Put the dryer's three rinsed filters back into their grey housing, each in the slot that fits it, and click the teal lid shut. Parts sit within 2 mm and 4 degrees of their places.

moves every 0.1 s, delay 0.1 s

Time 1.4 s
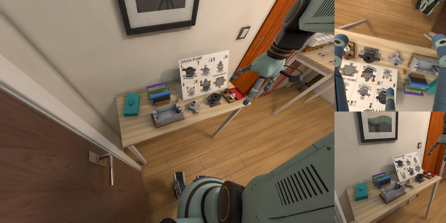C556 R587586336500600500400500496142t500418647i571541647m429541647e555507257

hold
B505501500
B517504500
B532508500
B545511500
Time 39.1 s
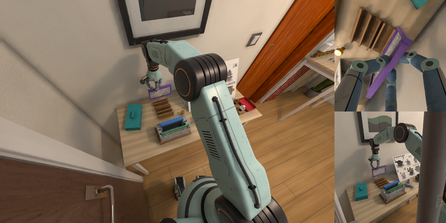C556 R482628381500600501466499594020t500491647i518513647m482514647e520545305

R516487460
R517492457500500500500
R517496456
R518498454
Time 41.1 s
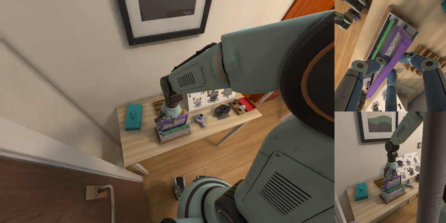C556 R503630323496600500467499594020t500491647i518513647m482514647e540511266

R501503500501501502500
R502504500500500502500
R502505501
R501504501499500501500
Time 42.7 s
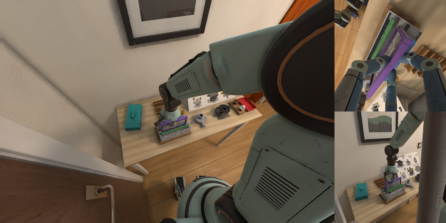C556 R503636323499600503468497595020t500491647i518513647m482514647e537512269

R500506499
R500513498501500500500
R500516499
R500516499
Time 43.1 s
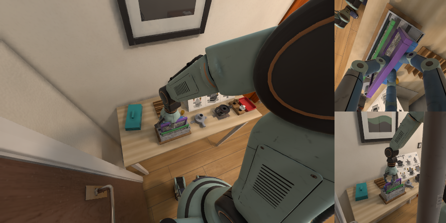C556 R503639322499600504468496595020t500491647i518513647m482514647e536513270

R500516499
R500516500
R500514500
R500510500
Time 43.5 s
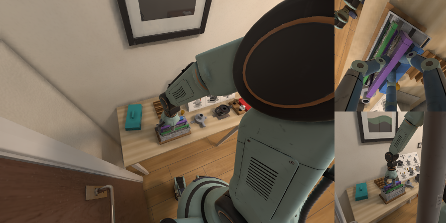C556 R503647322499600504468496595020t500491647i518513647m482514647e534515275

R500505500
hold
hold
R500500501t500501500i500498500m500497500
R499500502i500499500m500499500
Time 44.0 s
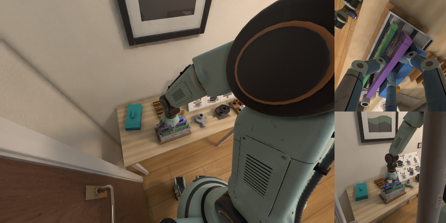C556 R503649322499600504468496595020t500491647i518513647m482514647e533516277

R498500504t500499500i501500500m499500500
R498499504t500498499i503501500m497502500
R499493503t500497499i504502500m496502500
R498486503i504503500
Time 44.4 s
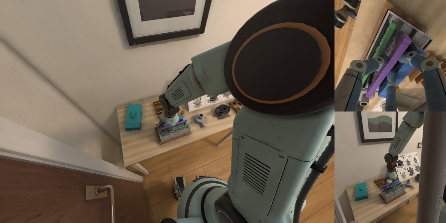C556 R502648324499600504468496595023t500488648i519513647m481514647e532517277

R493481504500501500500m497502500
R485479507500502500500i501501500m500501500
R472484513500504500500t500494500i498498500m502498500
R461492517499505500500i495495500m505495500
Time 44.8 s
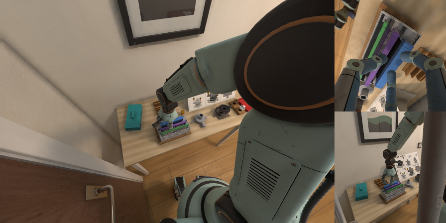C556 R499641326499600504469496595030t500485647i522516647m478516647e533515274

R456499519499505500500t500495500
R456502519500505500500t500498499
R457502518500505500500t500500499i499498499
R456502518499505501500m500499500
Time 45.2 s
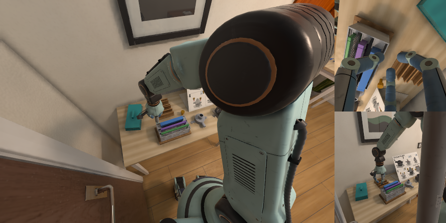C556 R481639334500600503477497597026t500480647i518511647m482512647e524521280

R455503519499505501500
R454503520500505500500
R454503520500505500500
R455505520500505501500
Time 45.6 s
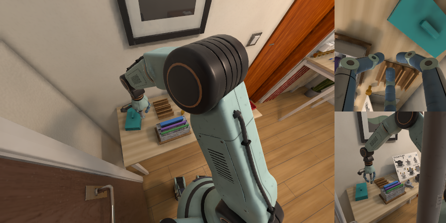C556 R461640342500600501484499599025t500480646i518510646m482511647e512532288

R460510518500504501500
R468516516500504501500
R478521511500504501500
R486525506500503501500
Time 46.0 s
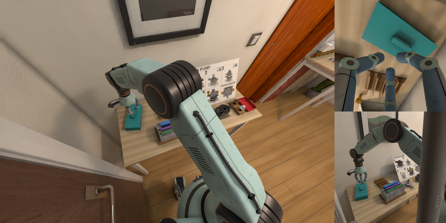C556 R444644350500600500491500600025t500480646i518510646m482511647e500547294

R494522503
R498515501501501500500
R500508500
hold
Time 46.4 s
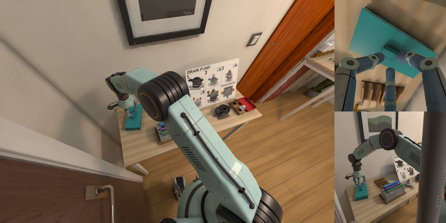C556 R440653352500600500495500600025t500480646i518510646m482511647e497554297

hold
hold
R501508500t500489500i509505500m491505500
R502516501
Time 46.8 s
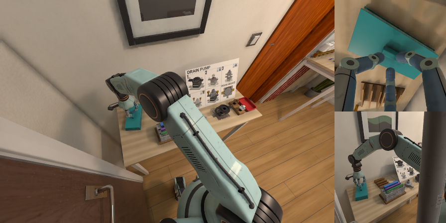C556 R440654352500600501495499600025t500479646i518510646m482511647e496554297

R502517501499500501500
R501513500
R500511500
R500509500
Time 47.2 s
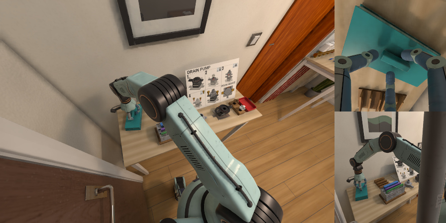C556 R441661352499600500495500600045t500469646i526515646m474515647e496557298

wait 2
R500500500
hold
Rt500505500i496498500m505497500
hold
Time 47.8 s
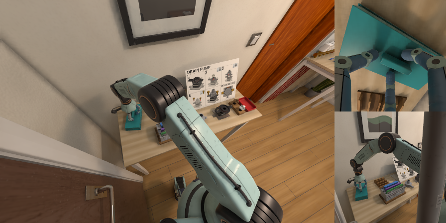C556 R441663352499600500495500600046t500469646i527515646m473516647e496558299

Rt500505500i496498500m505497500
Rt500505500i496498500m505497500
Rt500505500i496498500m505497500
Rt500499500i496498500m505497500
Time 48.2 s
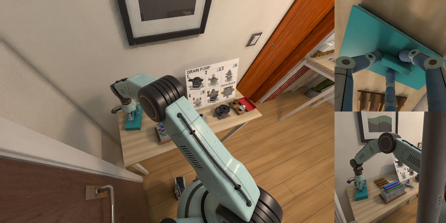C556 R441663352499600500495500600035t500474647i522513646m479512647e495558299

Ri496498500m505497500
Ri496498500m505497500
Rt500499500i496498500m505497500
Ri496497500m505497499
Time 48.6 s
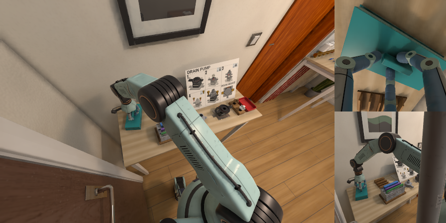C556 R441663352499600500495500600027t500474647i518511647m485509647e496558299

Ri496497500m505497499
Ri500499500m503498500
Rt500505499i494497497m507496497
Rt500512496i486493492m515492491
Rt500518492i478488486m522488484
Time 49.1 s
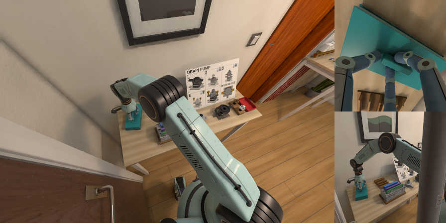C556 R441663352499600500495500600021t500475646i516508647m489506647e496558299

Rt500517492i476488485m523488483
Ri477488485
hold
R500498500
R500493500
